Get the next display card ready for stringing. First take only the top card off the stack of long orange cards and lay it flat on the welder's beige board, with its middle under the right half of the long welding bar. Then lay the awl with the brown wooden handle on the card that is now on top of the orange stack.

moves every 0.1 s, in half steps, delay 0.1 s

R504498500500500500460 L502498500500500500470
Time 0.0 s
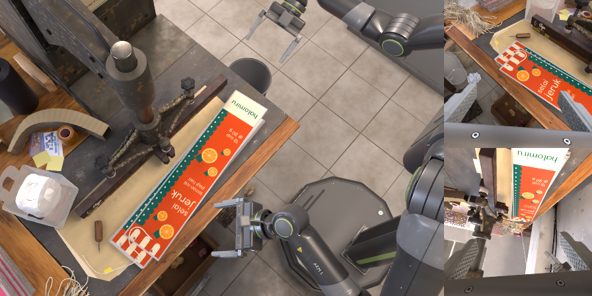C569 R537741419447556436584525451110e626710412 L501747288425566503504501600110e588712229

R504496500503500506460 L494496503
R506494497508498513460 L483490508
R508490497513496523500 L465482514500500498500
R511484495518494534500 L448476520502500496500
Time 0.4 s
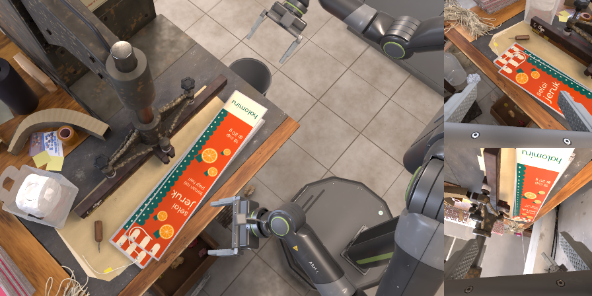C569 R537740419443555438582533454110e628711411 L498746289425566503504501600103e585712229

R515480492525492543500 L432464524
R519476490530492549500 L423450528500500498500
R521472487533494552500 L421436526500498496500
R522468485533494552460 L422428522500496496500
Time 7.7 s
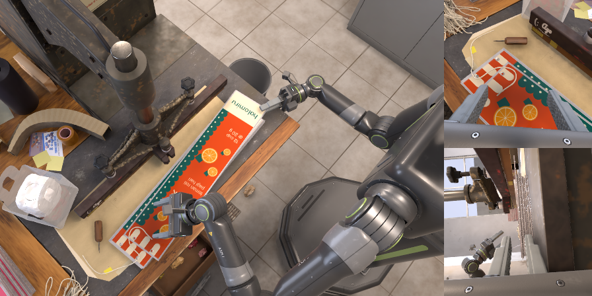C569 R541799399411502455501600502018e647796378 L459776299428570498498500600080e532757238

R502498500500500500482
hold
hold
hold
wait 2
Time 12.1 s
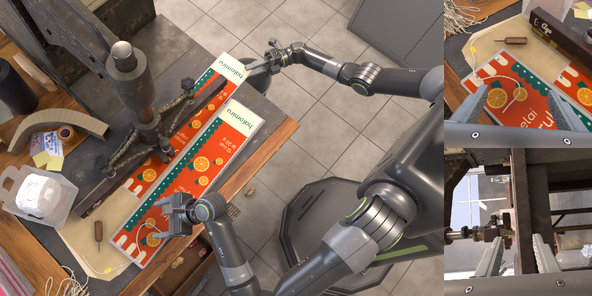C569 R529805441408500460500600500040e630776418 L459776299428570498498500600080e532756238

R512498499 L484502498500498498500
R522498497 L468506498500498498500
R532498496 L449510496502494496500
R544498495 L433514496502492496500
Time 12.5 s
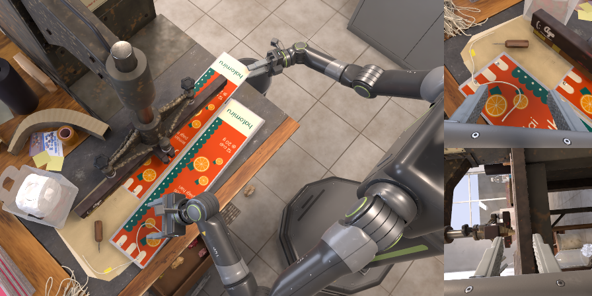C569 R532804441408500460500600500040e632778417 L453778299430571497496500600080e531757240

R558498493 L419518496499492494500
R566498492 L413518494499492494500
R568498492 L415518494502492496500
R562496493 L425516495502494496500
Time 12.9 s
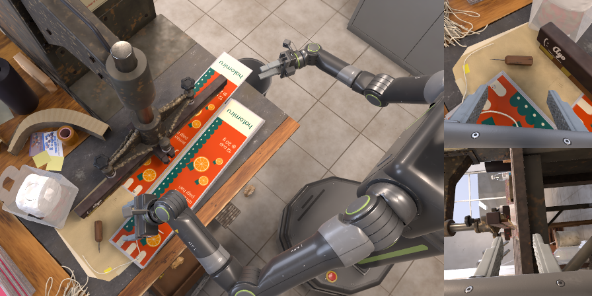C569 R545805440408501461501600501040e645785413 L434782298434575493490500599080e525759252

R553498492 L439510495500494496500
R542498495 L457506495500496498500
R530498496 L473504497500498500500
R518498498 L488502499500498500500
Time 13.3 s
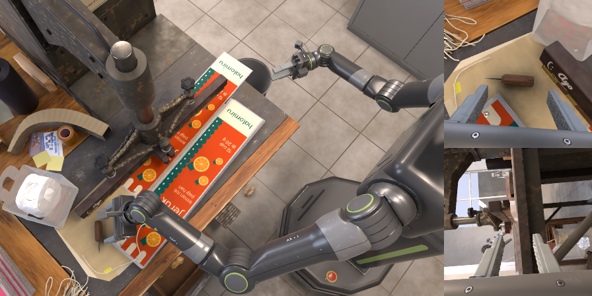C569 R555804438408501461501600501040e656790409 L422785297437577491486500599080e518757263

R508498499
L502496500
hold
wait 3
L500496498
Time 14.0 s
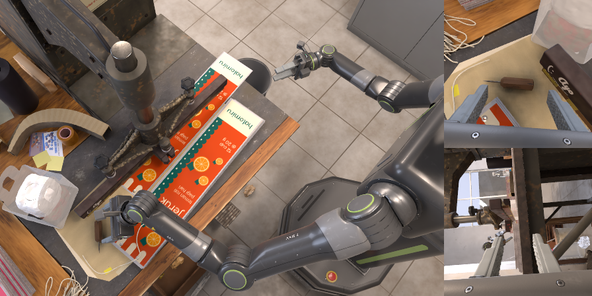C569 R556804438408500460500600500040e658790409 L421786297437577490485500599080e518756265

hold
hold
hold
L500508500
L494524501
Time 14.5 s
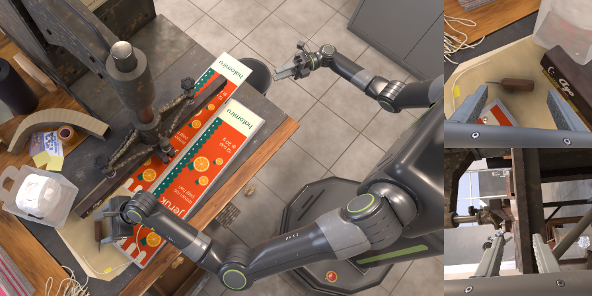C569 R556804438408500460500600500040e658790409 L420786297437577490485500599080e517756265

L490538499
L486544500500500502500
L486538498
L485526496
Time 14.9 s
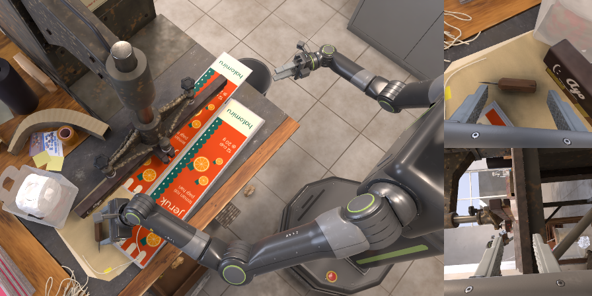C569 R556804438408500460500600500040e658790409 L417794297436577490485500599080e518758269

L488520497
L490516499
L492512499
L492508499
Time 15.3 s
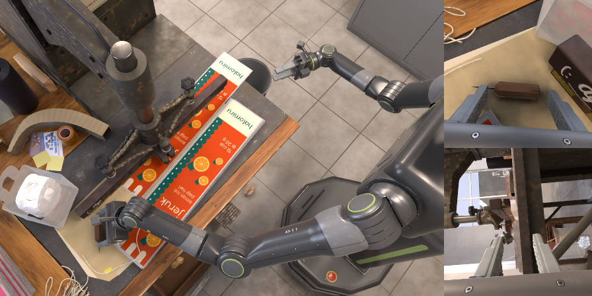C569 R556804438408500460500600500040e658790409 L414800296436577490485500599080e517758273

hold
hold
hold
hold
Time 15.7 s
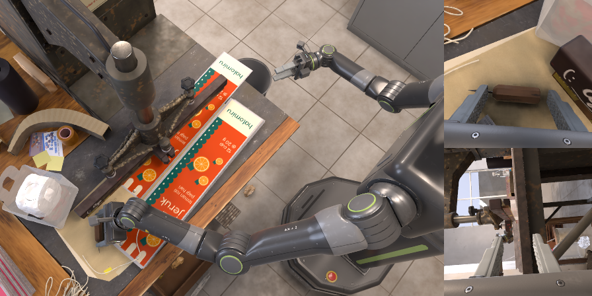C569 R556804438408500460500600500040e658790409 L412801296436576490485500599080e516758275

L504498500500500500460
L502498500500500500460
L502496500500500500460
hold
L504496500500500500460
L504498500500500500490
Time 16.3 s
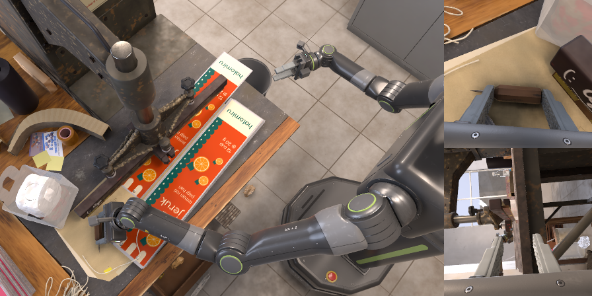C569 R556804438408500460500600500040e658790409 L412801296436577490485500599063e516758275

L504498500500500500490
L504498500500500500490
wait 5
L506482499
L510464501
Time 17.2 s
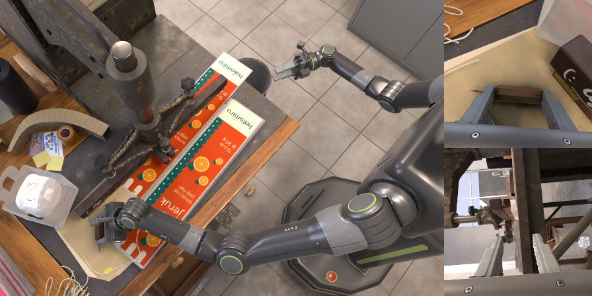C569 R556804438408500460500600500040e658790409 L413801296437577490485500599063e516758275

R504498500 L516446502
L523436503
L531436508500502502500
L544444515500506500500
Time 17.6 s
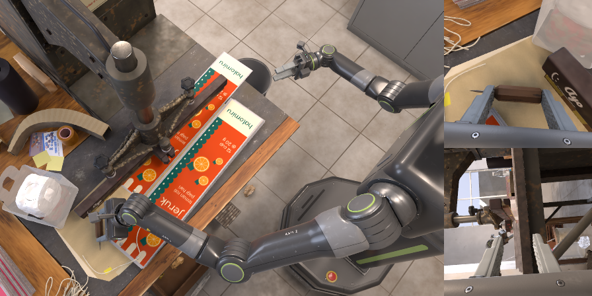C569 R556804438408500460500600500040e658790409 L416789297436576491485500599063e516756270

L568470530500512500500
L590492543500518500500
L603504550500520500500
L603506552500520500500
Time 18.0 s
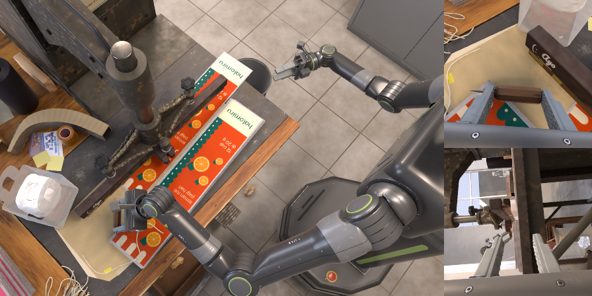C569 R556804438408500460500600500040e658790409 L432784304435576497496500600063e521759261

L603506552502520498500
L603506552502520498500
L601506550500520500500
L592508545500518500500
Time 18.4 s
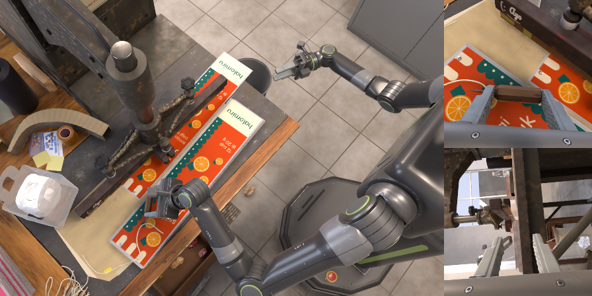C569 R556804438408500460500600500040e658790409 L455786315436576507511500599063e530767256

L569518534500514498500
L545530523500508498500
L524534511500504500500
L509530505
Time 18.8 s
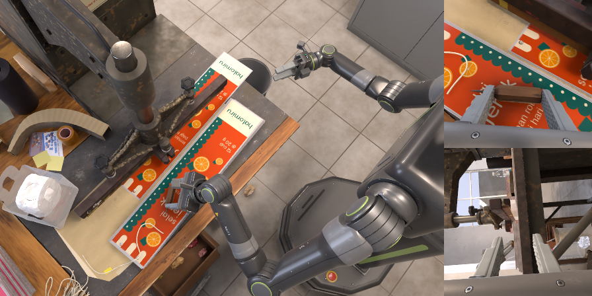C569 R556804438408500460500600500040e658790409 L468791322437577512520500598063e538776258

L502526500
L502522500
L502512500
hold
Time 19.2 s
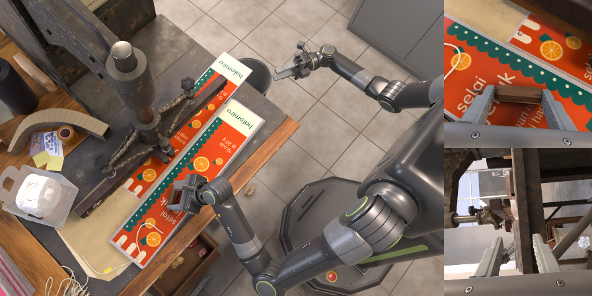C569 R556804438408500460500600500040e658790409 L468796322437576513520500598063e543780259

hold
L502502500500500500522
hold
hold
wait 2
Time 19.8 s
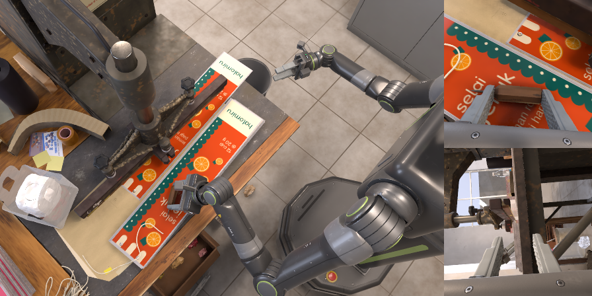C569 R556804438408500460500600500040e658790409 L468797322436576513520500598069e543780259

hold
L504494500
L506486497
L512474497
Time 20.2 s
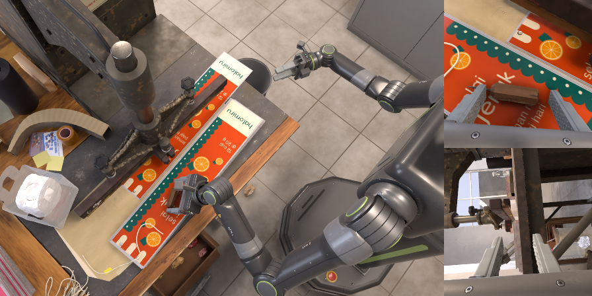C569 R556804438408500460500600500040e658790409 L469796322437576513520500598085e543780259

L520458496
L526446495
L528438495
L530434494
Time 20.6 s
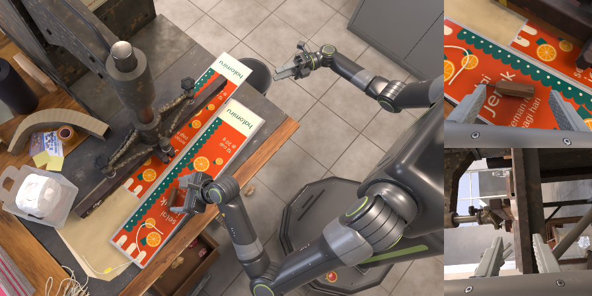C569 R556804438408500460500600500040e658790409 L473787321436576513520500598085e540777256

L528440495
L526448495
L520460496
L512474497
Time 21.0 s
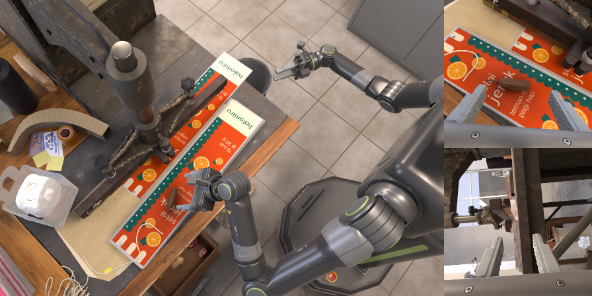C569 R556804438408500460500600500040e658790409 L479774320436576513520500598085e534771254

L506488499
hold
L502498500
hold
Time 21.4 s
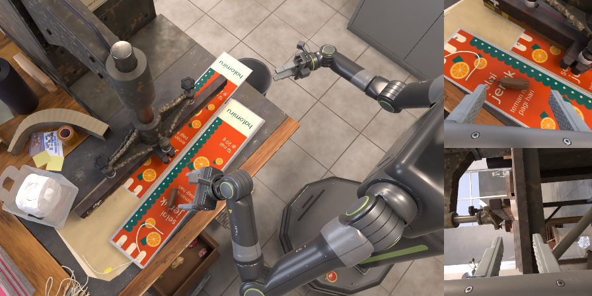C569 R556804438408500460500600500040e658790409 L479772320437576513520500598085e532769253

hold
hold
hold
hold
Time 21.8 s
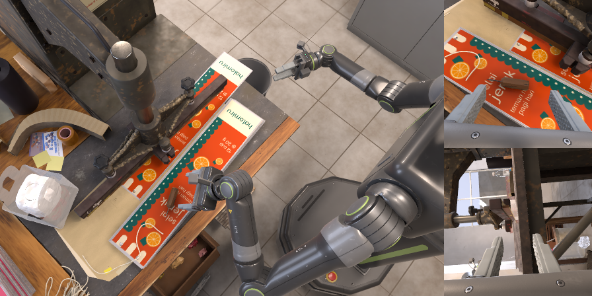C569 R556804438408500460500600500040e658790409 L479772320437576513520500598085e532769253

hold
hold
hold
hold
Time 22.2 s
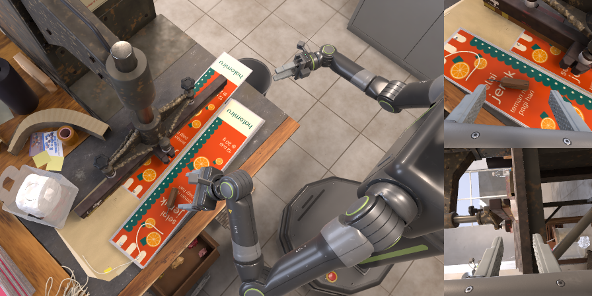C569 R556804438408500460500600500040e658790409 L479772320437576513520500598085e532769253

done
